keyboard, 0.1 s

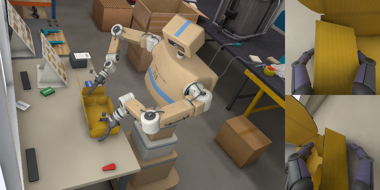R -128 1083 1260, -47 52 -71, -23 70 67, 102, tips 0 -60 146, 0 59 147. L -20 1124 980, -58 79 -20, -33 0 95, 91, tips 0 54 146, 0 -54 146. Base. Camera 1942, 13 62 77, 98 -21 0

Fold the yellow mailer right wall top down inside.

R> d1 r4 s6 k1 j1 L> s1 z8
